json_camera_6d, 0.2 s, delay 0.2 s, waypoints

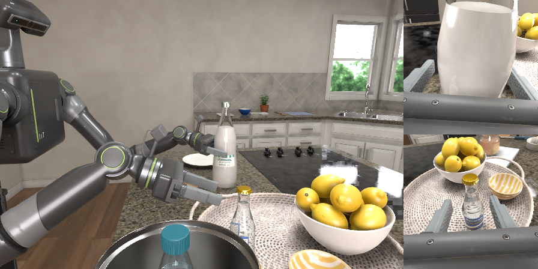R 24 119 525, 94 32 13, 6 20 -98, 57. L 103 58 942, 88 26 -39, -45 19 -88, 110. Camera 1308, 0 -98 -21
{"right": {"position": [0.024, 0.119, 0.525], "rotation": [0.337, -0.926, -0.168, 0.063, 0.201, -0.978], "gripper": 0.057}, "left": {"position": [0.103, 0.058, 0.942], "rotation": [0.155, -0.948, -0.279, -0.446, 0.185, -0.876], "gripper": 0.110}}

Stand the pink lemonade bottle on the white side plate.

{"right": {"position": [0.024, 0.119, 0.525], "rotation": [0.334, -0.927, -0.171, 0.073, 0.206, -0.976], "gripper": 0.057}, "left": {"position": [0.104, 0.059, 0.941], "rotation": [0.155, -0.947, -0.280, -0.446, 0.185, -0.876], "gripper": 0.070}}
